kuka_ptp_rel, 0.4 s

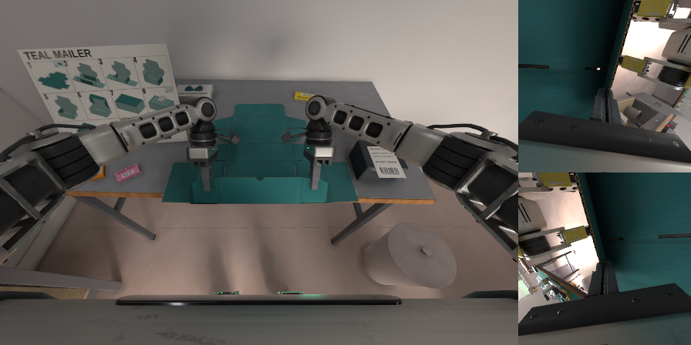R joints 60 25 -78 67 91 -107 -48, 386 -158 48, -62 0 -78, 78 1 -62, 2. L joints 60 24 -79 66 92 -107 -46, 384 147 46, -62 0 -78, -78 0 62, 2. Torso joints 459. Base. Head 0 56. Camera 111 0 520, 56 0 -83, 0 -100 0

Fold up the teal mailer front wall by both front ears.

R: PTP_REL {A1 2.58, A2 -9.63, A3 -9.73, A4 -21.69, A5 9.52, A6 -5.38, A7 -10.58}
R: GRIP(1.0)
L: PTP_REL {A1 1.91, A2 -9.20, A3 -8.22, A4 -21.35, A5 9.00, A6 -5.72, A7 -10.10}
L: GRIP(0.4)
SET_torso({t1 -0.8})
